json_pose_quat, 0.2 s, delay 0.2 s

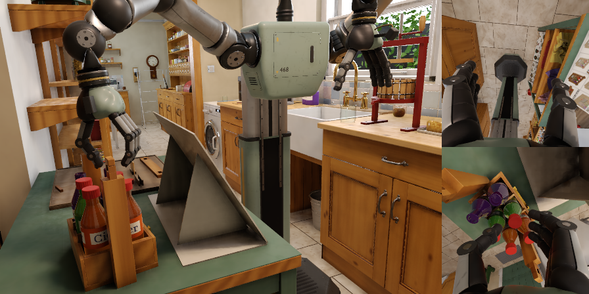R 479 -690 1060, 5 10 -99, 38 92 11, 46, tips 0 -32 145, 23 31 147, 0 31 147, -23 31 147. L 484 -42 1175, 0 0 -100, 0 -100 0, 126, tips 0 76 145, 23 -74 147, 0 -74 147, -23 -74 147. Base. Camera 1169 -717 1227, -91 35 -23, 37 93 -5
{"right": {"position": [0.479, -0.690, 1.060], "rotation": [0.015, 0.195, 0.979, 0.055], "gripper": 0.046, "thumb": [0.000, -0.032, 0.145], "index": [0.023, 0.031, 0.147], "middle": [0.000, 0.031, 0.147], "ring": [-0.023, 0.031, 0.147]}, "left": {"position": [0.484, -0.042, 1.175], "rotation": [0.001, -1.000, 0.000, 0.001], "gripper": 0.126, "thumb": [0.000, 0.076, 0.145], "index": [0.023, -0.074, 0.147], "middle": [0.000, -0.074, 0.147], "ring": [-0.023, -0.074, 0.147]}, "base": [0.000, 0.000, 0.000]}

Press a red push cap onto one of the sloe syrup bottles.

{"right": {"position": [0.418, -0.649, 1.065], "rotation": [0.016, 0.287, 0.957, 0.048], "gripper": 0.045, "middle": [0.000, 0.031, 0.146]}, "left": {"position": [0.483, -0.042, 1.176]}}
